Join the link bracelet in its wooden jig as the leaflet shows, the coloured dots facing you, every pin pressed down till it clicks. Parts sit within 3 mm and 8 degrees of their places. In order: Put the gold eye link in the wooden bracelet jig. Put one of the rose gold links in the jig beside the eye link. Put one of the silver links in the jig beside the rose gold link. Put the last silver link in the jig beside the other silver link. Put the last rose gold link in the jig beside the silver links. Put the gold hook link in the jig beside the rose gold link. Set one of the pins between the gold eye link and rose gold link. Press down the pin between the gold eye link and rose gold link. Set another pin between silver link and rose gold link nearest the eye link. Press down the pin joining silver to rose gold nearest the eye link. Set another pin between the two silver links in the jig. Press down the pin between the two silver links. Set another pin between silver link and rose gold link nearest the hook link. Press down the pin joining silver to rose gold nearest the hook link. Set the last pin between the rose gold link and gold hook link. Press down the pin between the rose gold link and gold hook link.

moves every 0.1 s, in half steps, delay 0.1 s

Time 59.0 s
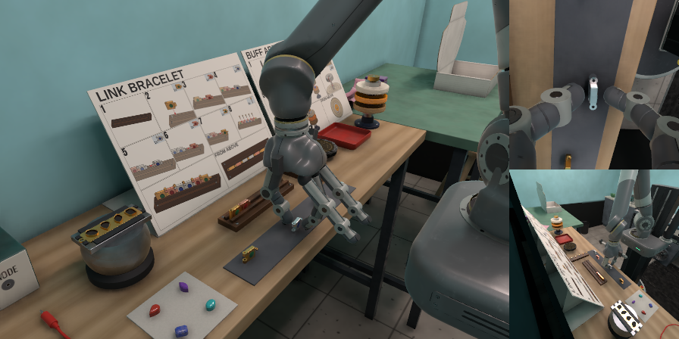C528 R519611403509599494583489446019t500478675i530623658m500520678r470623659e581470403

hold
hold
Rt500504500m500495500r500502498
hold
Rm500495500
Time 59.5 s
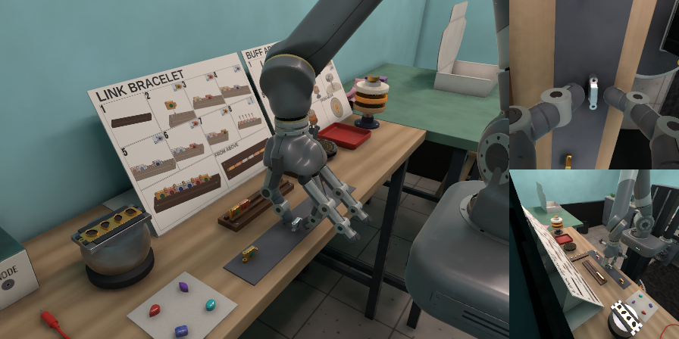C528 R519611403509599494583489446018t500478675i530623658m500519678r470623659e581470402

Rt500504500m500495500
Rt500504500m500495500
Rt500504500m500495500
Rt500504500m500498500
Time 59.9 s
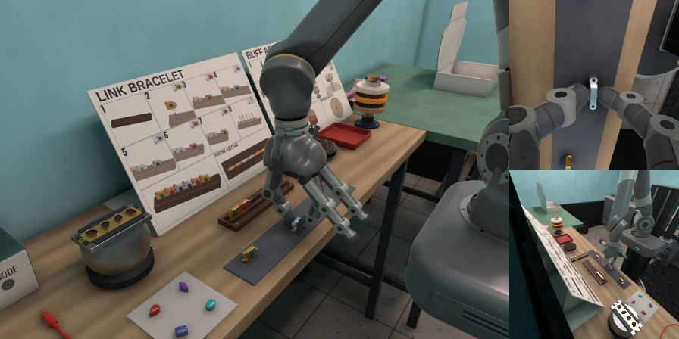C528 R519611403509599494583489446007t500483675i530623658m500513678r470622660e581470402

Rt500501499i500501499m500495498r500502498
Rt500504498i500498502m500490496r500499501
Rt500507497i500493505m500486494r500495504
R500488500i500491507m500488494r500492506
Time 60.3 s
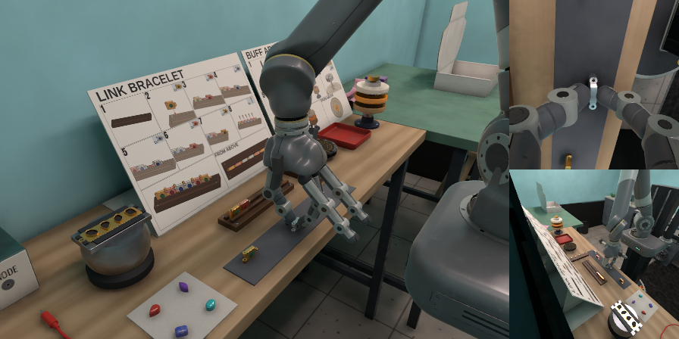C528 R519611403509599494583489446005t500484676i530623659m500512678r470621660e581470402

R500468500t500509497i500491507m500488495r500491506e523492489
R493456507i500496503r500492506e532494502
R482454520500502500500i500498501r500492505e528504521
R466466536500506500500t500508497r500492505e514522552
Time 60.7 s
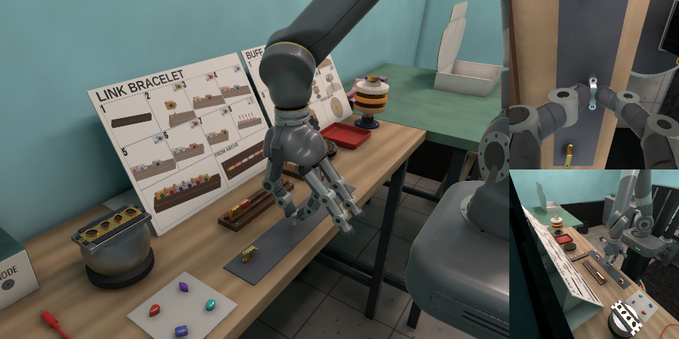C528 R519605404509599495583490446003t500485675i530610669m500511678r470611668e585469401

R450484553498508500500e490534567
R441496562498508500500i500502498m500487494r500494503e471536563
R439500559500508500500
R446504552502506500500r500495502
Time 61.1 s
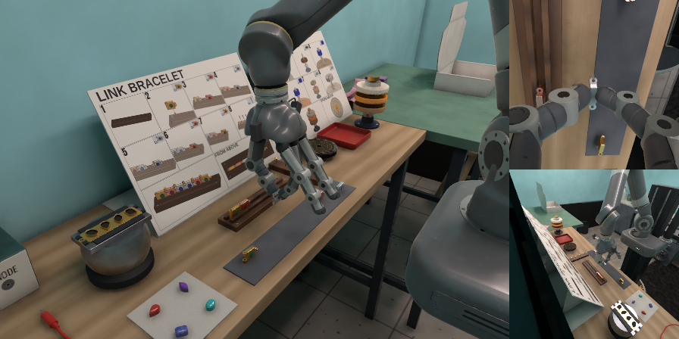C528 R508600415508599493580489442003t500485675i530603673m500511678r470603673e584475413

R459510542502504500500r500495502
R475510527502504500500
Rr500497501
hold
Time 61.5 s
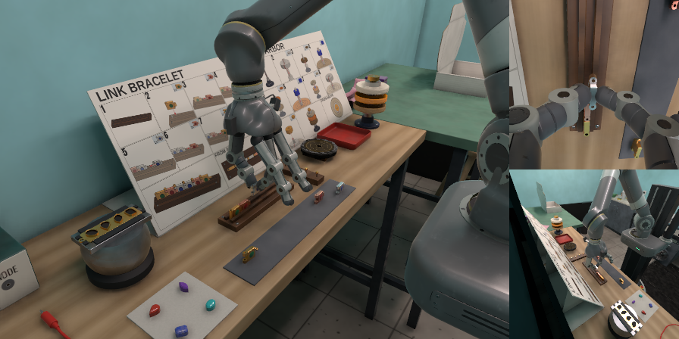C528 R500601423509599493578489439003t500485675i530602674m500511678r470597675e577481421

hold
hold
R500516500502500502500
R500530498504500502500
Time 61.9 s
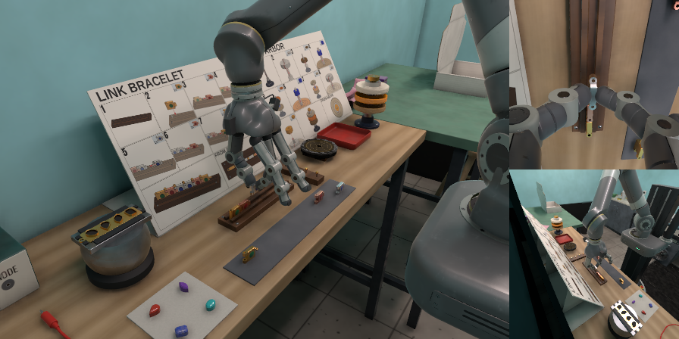C528 R499602424508599494578489438003t500485675i530602674m500511678r470595676e577481421

R500528498
R500520498
R500512498
R496506496
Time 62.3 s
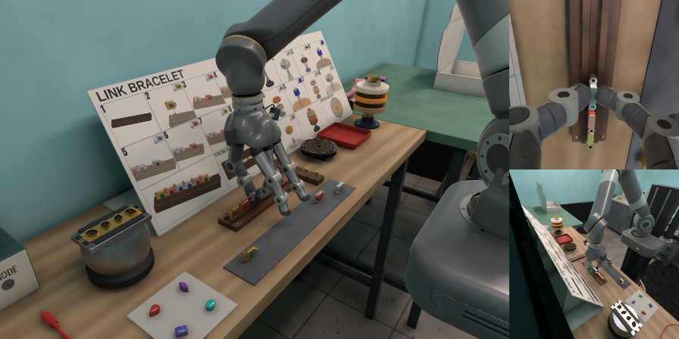C528 R499607424508600495578491438003t500485675i530602674m500511678r470595676e575483422

R493500491
R493500489
R495500491
R496500496
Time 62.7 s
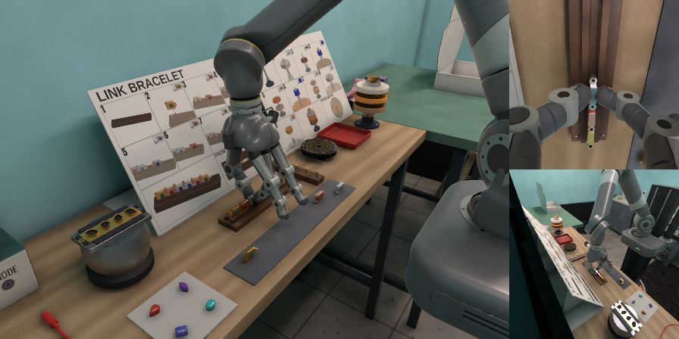C528 R498608422507600495578491438003t500485675i530602674m500511678r470595676e574483422

R496500498
hold
hold
Rt500506497i500505497m500491496
Rt500502499i500502499m500497499
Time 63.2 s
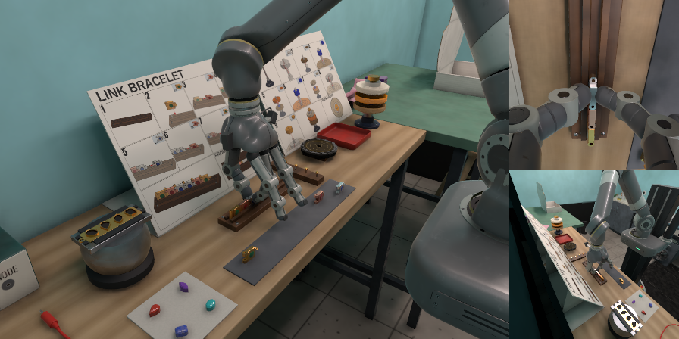C528 R497608422507600495578491438003t500485675i530602674m500511678r470595676e574483422

Rt500499500i500501500m500501500
Rt500498500i500499500m500502500
Rt500497500m500503500
Rt500496500i500497502m500504500
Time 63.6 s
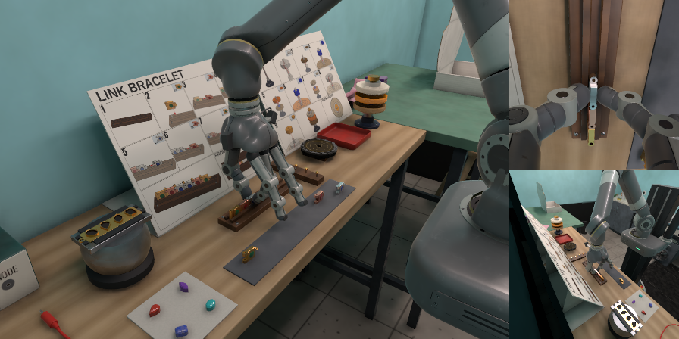C528 R497608422507600495578491438005t500484675i530602674m500513678r470595676e574483422

Rt500494500i500510494m500507500r500514493
Rt500496500i500515490r500517491
Ri500515489r500517490
Ri500508494r500516489
